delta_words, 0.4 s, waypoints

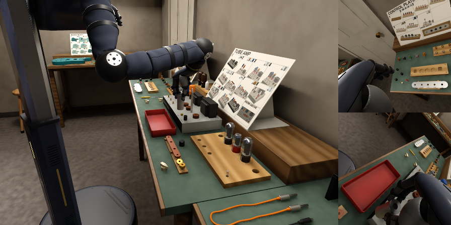R 46 272 831, 0 100 0, -53 0 85, 20, tips 15 28 124, 24 62 125, 5 63 125, -10 43 56, -22 42 51. L -354 -4 1445, 0 100 0, -72 0 -69, 96, tips 15 12 123, 21 -106 124, 4 -106 125, -13 -107 122, -28 -104 102. Base. Camera 450, 0 38 92, 100 0 0

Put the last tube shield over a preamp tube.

R right 10 up 46 away 141 ccw 20 close 15t501517495i498491497m501492497r500499500l501499501 L right 0 B500500500
